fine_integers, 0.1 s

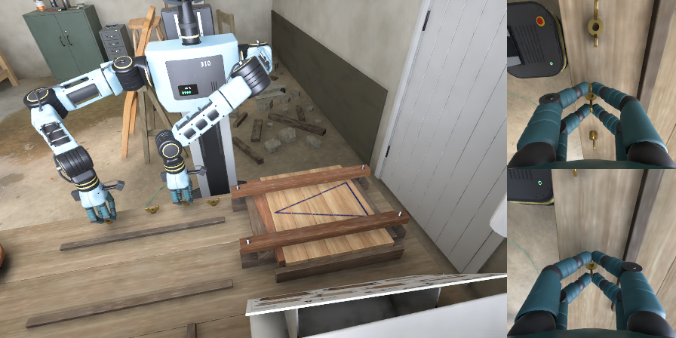R 441 -352 38, 0 0 -100, 100 6 0, 0, tips 18 -6 130, 19 7 131, -19 7 131, -19 -6 131. L 421 -109 34, 0 0 -100, 100 -8 0, 0, tips 19 5 130, 19 -8 131, -19 -7 131, -19 6 130. Base. Camera 1121 26 676, -78 11 -62, 19 98 -6
44139,-35236,3786,21537,22860,40,0,1834,-645,12973,1857,672,13062,-1857,674,13060,-1857,-650,13056,42122,-10855,3392,-23083,-21279,65,0,1862,482,13016,1857,-837,13072,-1857,-679,13069,-1857,646,13047,0,0,0

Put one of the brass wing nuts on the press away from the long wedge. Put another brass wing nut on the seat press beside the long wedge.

44045,-34610,8752,20654,23641,-76,0,1835,1834,11393,1857,-3023,10042,-1857,-3016,10052,-1857,3034,10053,41968,-10327,8841,-22894,-21472,66,0,1861,-2113,11316,1857,3003,10011,-1857,3020,10058,-1857,-3029,10098,-19,6,-5
